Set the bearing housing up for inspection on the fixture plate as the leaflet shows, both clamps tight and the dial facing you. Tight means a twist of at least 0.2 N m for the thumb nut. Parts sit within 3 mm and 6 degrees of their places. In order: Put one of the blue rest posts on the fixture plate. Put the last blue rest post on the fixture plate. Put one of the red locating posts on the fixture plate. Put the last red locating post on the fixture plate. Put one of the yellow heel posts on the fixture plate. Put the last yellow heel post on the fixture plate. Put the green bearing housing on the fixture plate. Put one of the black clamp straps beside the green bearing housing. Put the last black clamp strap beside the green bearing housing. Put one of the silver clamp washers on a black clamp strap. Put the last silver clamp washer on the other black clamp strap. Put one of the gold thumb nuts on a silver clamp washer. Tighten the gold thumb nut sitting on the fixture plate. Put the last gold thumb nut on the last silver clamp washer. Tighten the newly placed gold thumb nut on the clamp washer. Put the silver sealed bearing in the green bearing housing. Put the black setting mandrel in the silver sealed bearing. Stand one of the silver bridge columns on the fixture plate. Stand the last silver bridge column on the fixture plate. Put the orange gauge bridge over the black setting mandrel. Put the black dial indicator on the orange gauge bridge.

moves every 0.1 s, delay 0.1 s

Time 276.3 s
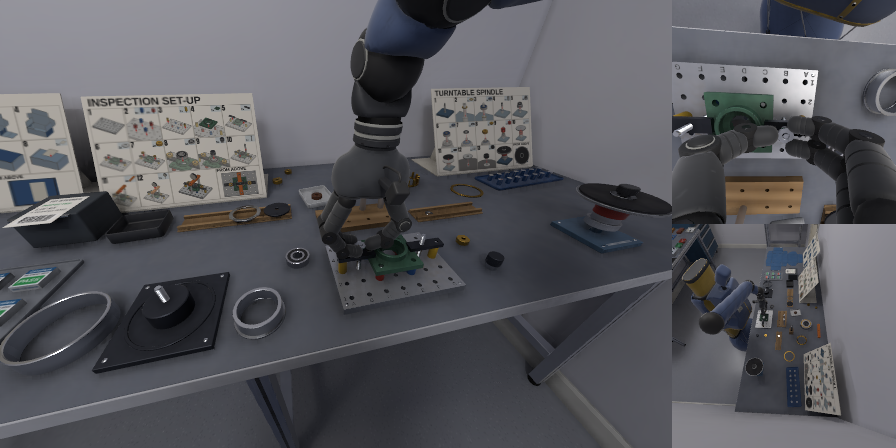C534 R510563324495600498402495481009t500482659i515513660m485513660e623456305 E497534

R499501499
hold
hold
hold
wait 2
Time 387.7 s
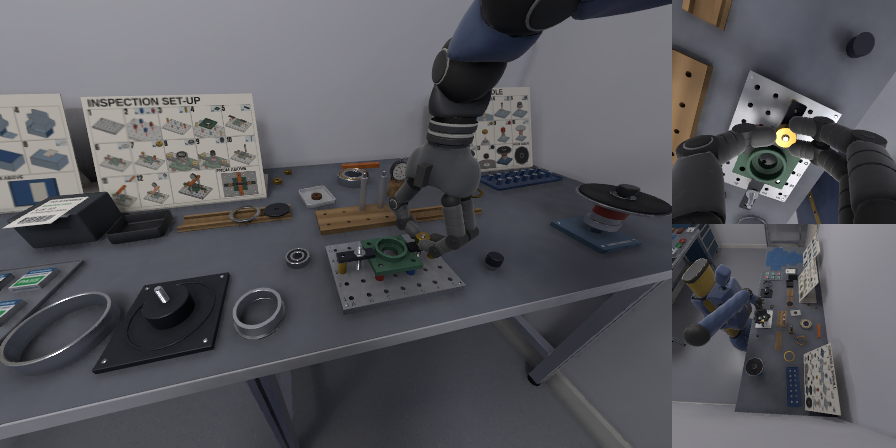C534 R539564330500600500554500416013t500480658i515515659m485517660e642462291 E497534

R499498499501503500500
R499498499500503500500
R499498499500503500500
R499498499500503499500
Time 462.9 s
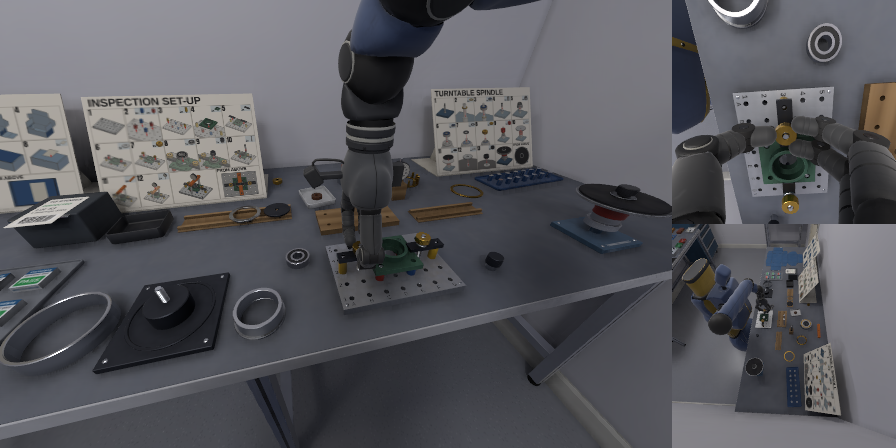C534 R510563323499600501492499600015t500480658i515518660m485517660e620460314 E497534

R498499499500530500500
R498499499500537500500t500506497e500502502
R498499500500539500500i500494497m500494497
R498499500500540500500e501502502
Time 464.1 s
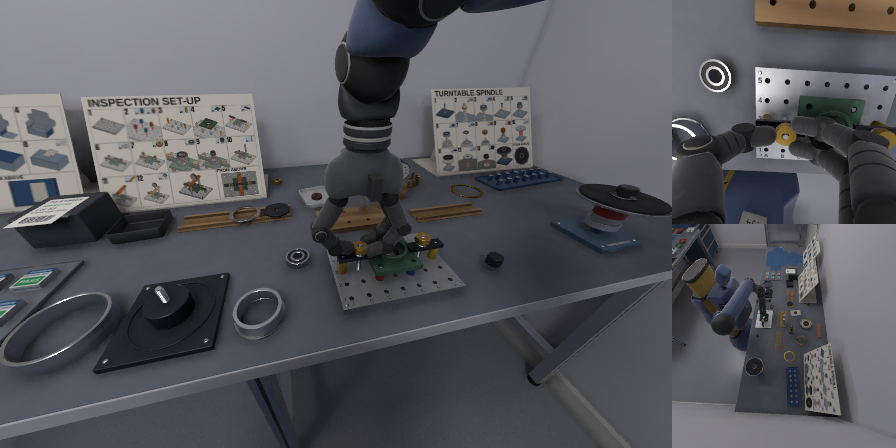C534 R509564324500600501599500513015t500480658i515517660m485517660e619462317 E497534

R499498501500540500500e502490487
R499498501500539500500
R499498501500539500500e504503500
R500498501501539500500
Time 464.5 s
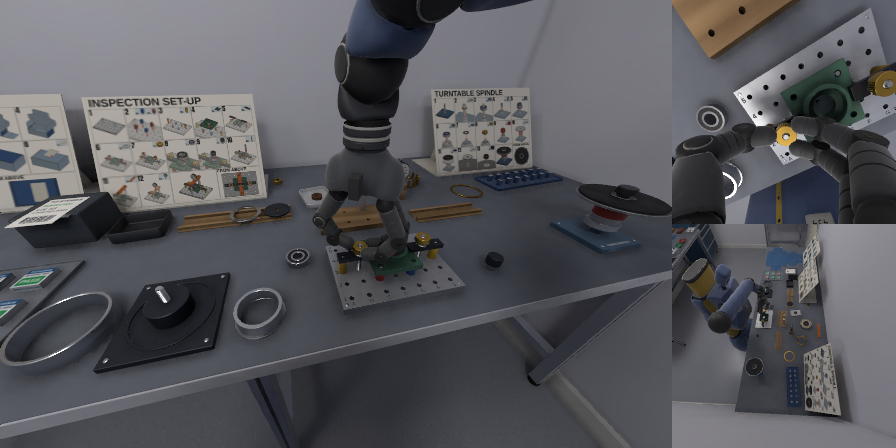C534 R509564324500600500590500457015t500480658i515517660m485517660e618459314 E497534

R500498501501539500500e504502501
R500498501500539500500
R500498501500540500500e504503502
R500498501500540500500
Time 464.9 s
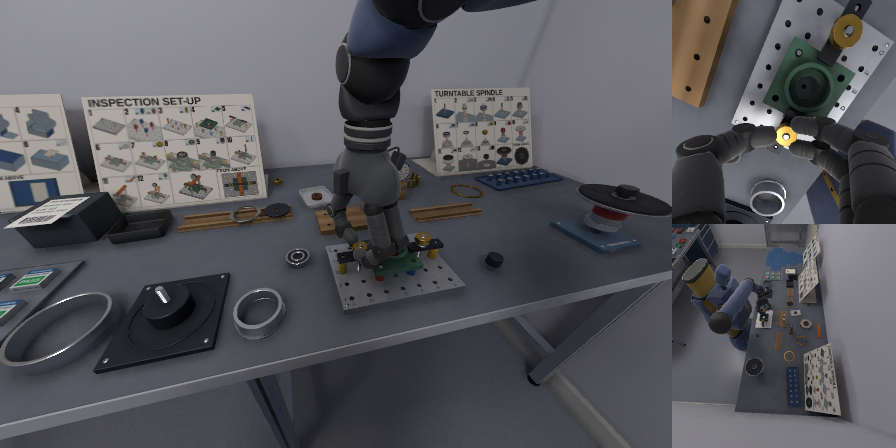C534 R509564324500600501559501419015t500480658i515517660m485517660e619460314 E497534

R501498500500539500500e505504500
R501498500500539501500
R501498500500539500500e505503500
R501498500500539500500
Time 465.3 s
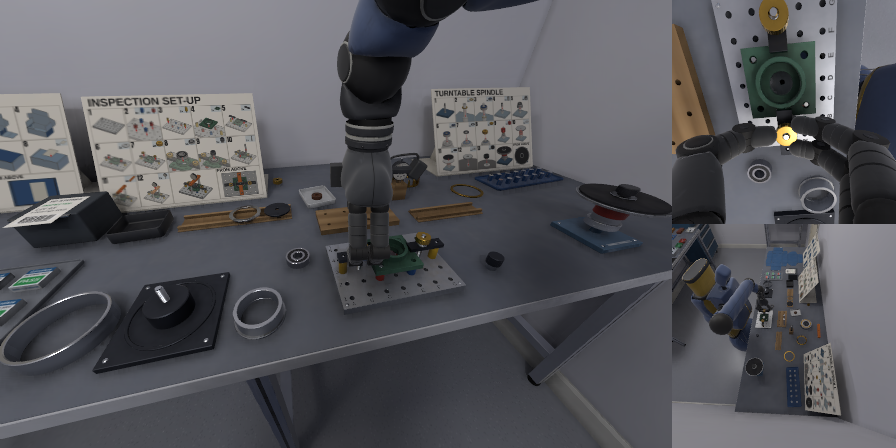C534 R510563324500600501497501400015t500480658i515517660m485517660e620461315 E497534

R501498500500539500500e504502501
R501498500500539500500
R500498499500540500500e504503501
R500498499500540501500
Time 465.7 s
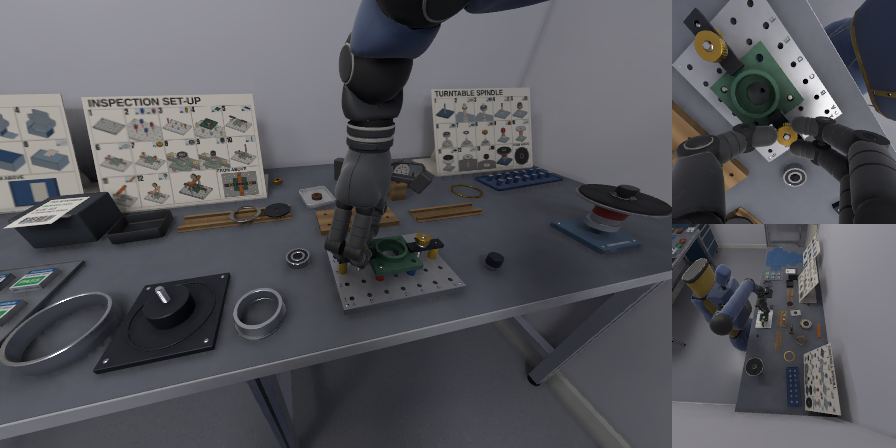C534 R510564324500600501444501417015t500481658i515517660m485518660e620462315 E497534

R501498499500539501500e505503500
R500498499500539500500
R499498499500540500500e502499498
R499498500499540500500e502491486
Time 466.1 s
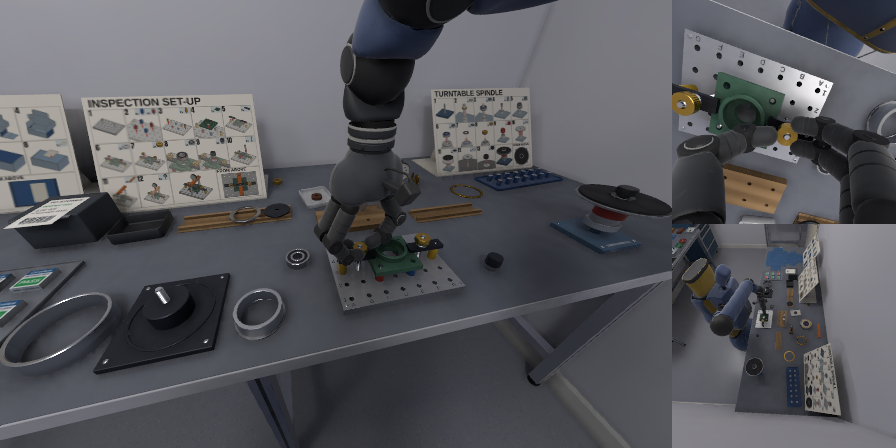C534 R510564324500600501411500455014t500481658i515517660m485519660e620462316 E497534

R500498499499539500500e503491486
R500498499500539500500
R500498500500538501500t500505499m500492496e505503500
R499498500500530501500
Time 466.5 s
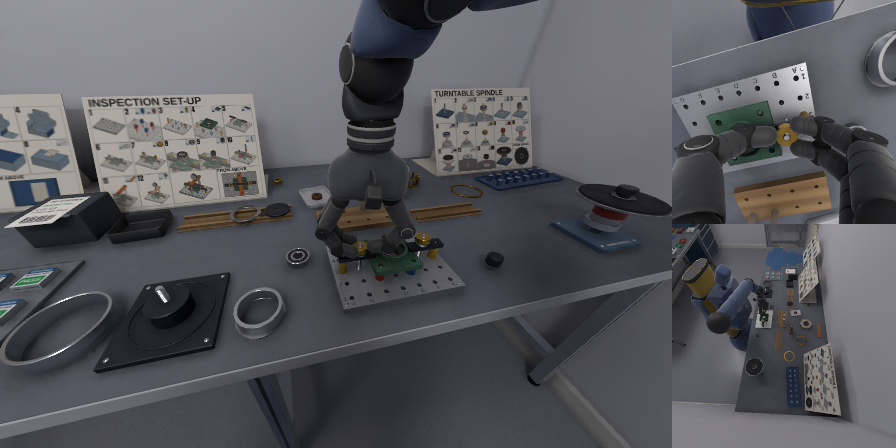C534 R511564323500600500401500517014t500481658i515516660m485518660e619459312 E497534

R499499499500489500500
R500499500
hold
hold
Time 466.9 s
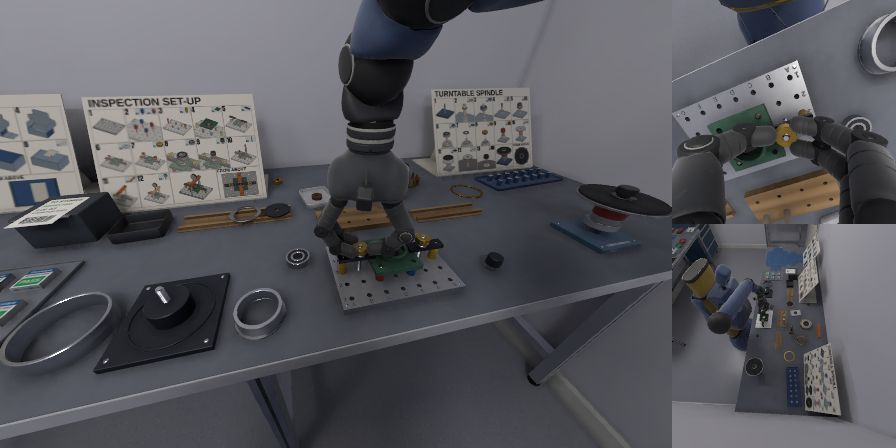C534 R510564323500600501403500523014t500480659i515516660m485518660e620460313 E497534

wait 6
Rt500503498i500497498m500495497
R500498499500499500500t500501500i500499500m500499500
R500497500500493500500t500499500i500501500m500501500
R500497500500484500500t500497500i500502500m500502500
R499498500500470499500t500496499i500503499m500503499e501499497
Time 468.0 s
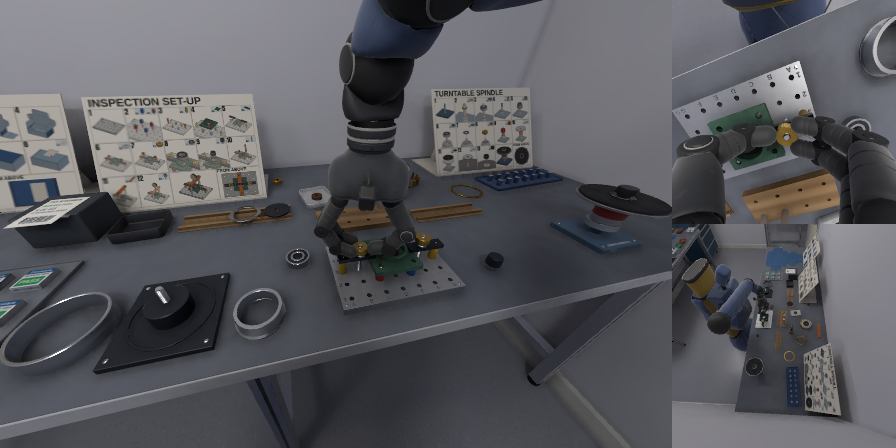C534 R510564323500600500402500520015t500480659i515517660m485519660e620460313 E497534

R498498500500458499500t500496500i500503499m500504499
R498498500500453500500i500502499e501498497
R499499500500451500500i500503500
R499500500500451500500e501499497
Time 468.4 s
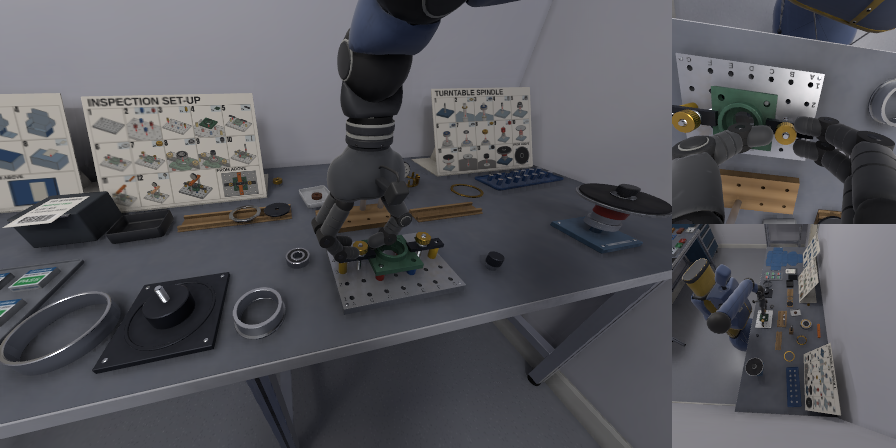C534 R510563324500600500407501464024t500476659i515521660m485523660e619458312 E497534

R498500500500451499500
R498498500500451499500e500498497
R498498500500451500500
R498499499500451500500e502499498
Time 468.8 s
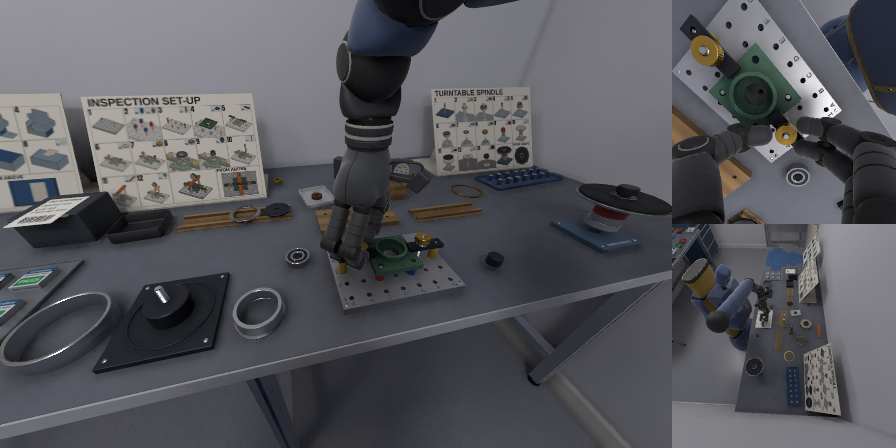C534 R510563324501600500453501412026t500475659i515523660m485523660e618457311 E497534

R498499499500451500500
R497499499500451499500e499497497
R498499499500451499500
R498499499500451500500e501498497
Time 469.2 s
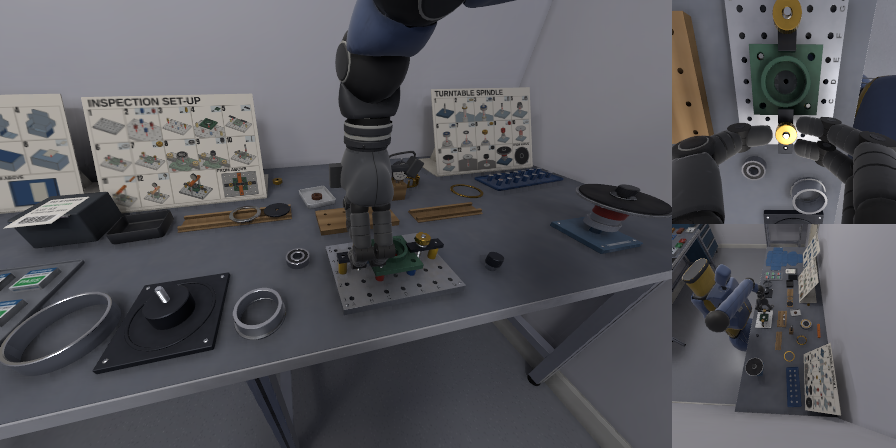C534 R509563324500600500514500401026t500475659i515523660m485523660e618456310 E497534

R498499499500457500500
R498499499500475500500
hold
hold
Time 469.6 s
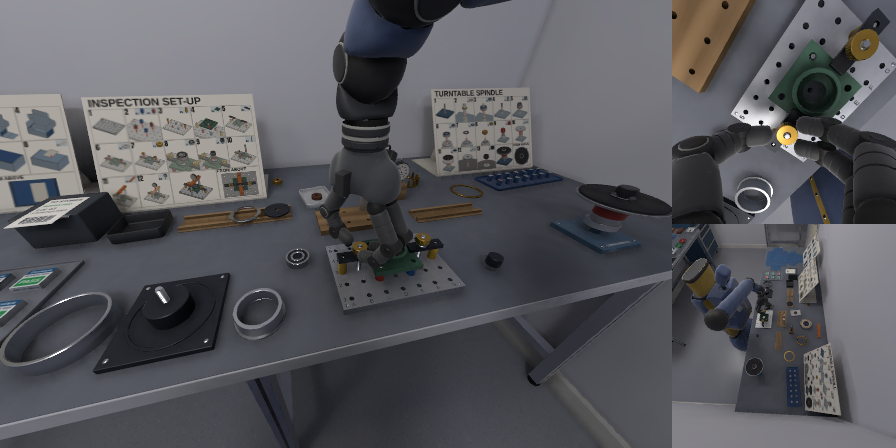C534 R509563324501600501573500431026t500475659i515523660m485523660e617456310 E497534

hold
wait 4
R500499499
R501501498
R501503498t500505500i500496500m500496500
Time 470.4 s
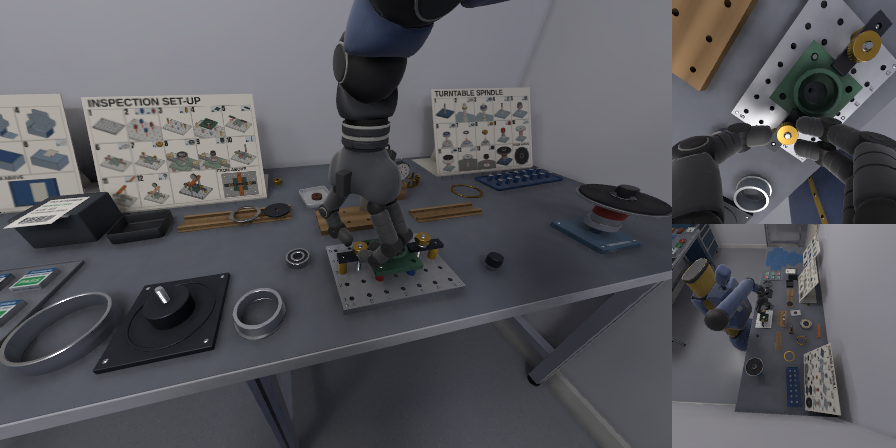C534 R509563324501600501573500431026t500475659i515523660m485523660e617456309 E497534

Rt500506500i500495500m500495500
R500500499i500495500
Rt500499500i500495500m500495500
Ri500495500m500499500
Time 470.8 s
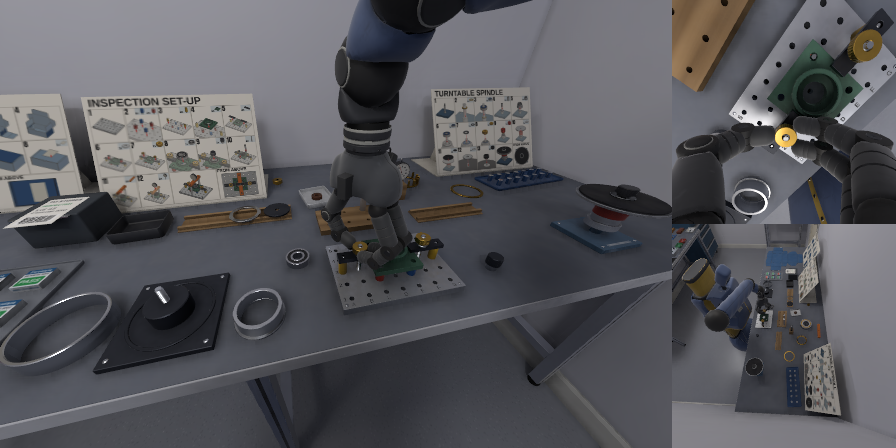C534 R509564324500600501573500431019t500479659i515520660m485520660e618456310 E497534

Rt500502498i500498499m500499499
R499499499t500509495i500495497m500495497
Rt500514492i500491495m500490495
Rt500511494i500493496m500492496
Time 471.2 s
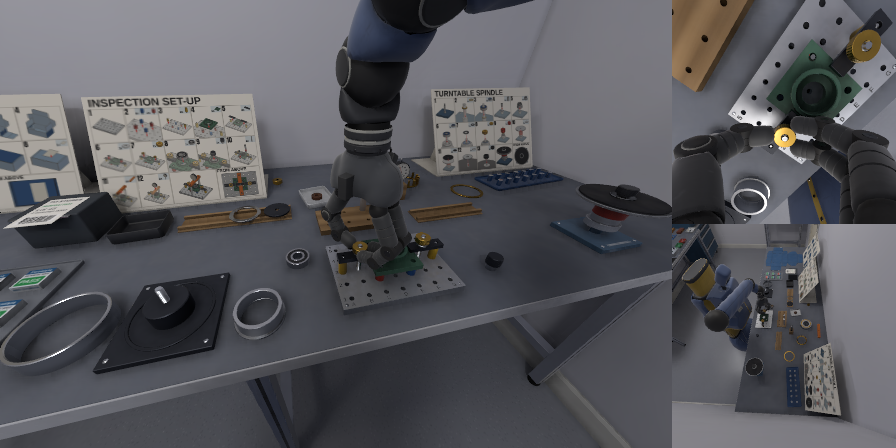C534 R510564324500600501573500431017t500478659i515517660m485518660e618456310 E497534

Rt500511494i500492496m500492496
Rt500512494m500491496
Rt500513493i500491495m500490496
Rt500514492i500490494m500490495
Rt500516492i500488494m500488495
R500498498500503500500
R500498498500506500500
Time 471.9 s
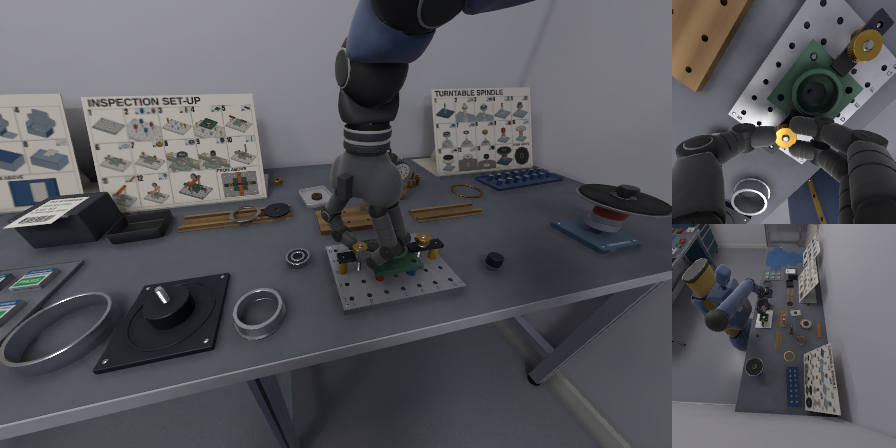C534 R509565324501600500573500431013t500480658i515516659m485517659e618456310 E497534

R500498498500507500500
R500498498501507500500
R500499498501507500500e502500497
R500499499500508500500
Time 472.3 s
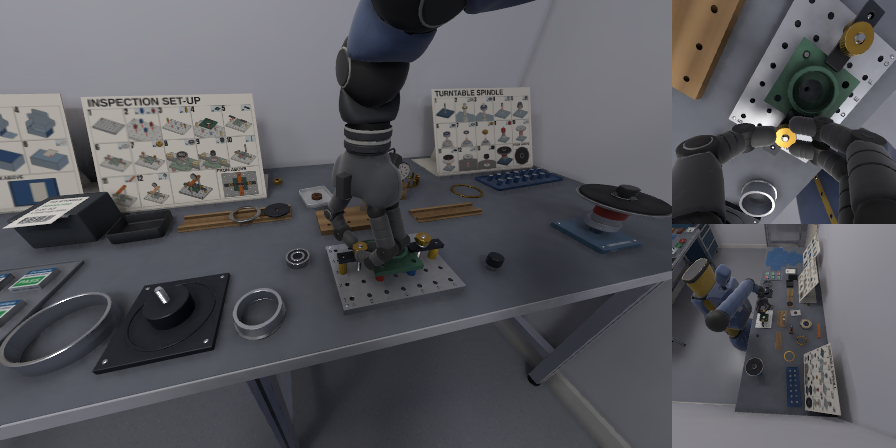C534 R510564324501600501566500425013t500480658i515515659m485517659e618456310 E497534

R500498499500508500500
R500498498500508500500
R499498498500508500500
R499499498500508500500
